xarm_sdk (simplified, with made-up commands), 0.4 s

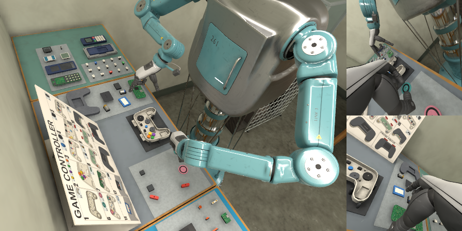R 329 -161 68, 0 1 -100, 95 -31 0, 72, tips 15 -12 123, 15 105 124, 6 44 74. L 356 155 43, -1 -6 -100, 18 98 -6, 12, tips 17 -27 106, 17 -65 108, 6 -44 68. Base. Camera 687 462 756, -44 -49 -76, -84 52 15
right.set_servo_cartesian([329.3, -160.9, 68.5, 180.0, -0.4, 71.8])
right.set_gripper_position(637)
right.move_thumb(15.2, -12.3, 123.0)
right.move_index(15.1, 105.5, 123.7)
right.move_middle(6.1, 43.9, 74.5)
left.set_servo_cartesian([355.8, 154.8, 43.3, -176.4, -0.1, 169.8])
left.set_gripper_position(105)
left.move_thumb(17.5, -27.4, 106.4)
left.move_index(17.5, -64.9, 107.7)
left.move_middle(6.2, -43.6, 68.1)
base.move(0.0, 0.0, 0.0)

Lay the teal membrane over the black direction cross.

right.set_servo_cartesian([329.4, -161.1, 68.6, 180.0, -0.4, 71.8])
right.move_thumb(15.0, -11.9, 123.1)
right.move_index(15.0, 105.7, 124.2)
right.move_middle(6.1, 43.9, 74.4)
left.set_servo_cartesian([374.6, 60.5, 43.2, -173.1, -0.3, 169.8])
left.set_gripper_position(81)
left.move_thumb(17.3, -28.7, 105.4)
left.move_index(17.5, -61.7, 106.5)
left.move_middle(6.2, -43.5, 68.4)
base.move(-0.2, 0.2, 0.0)
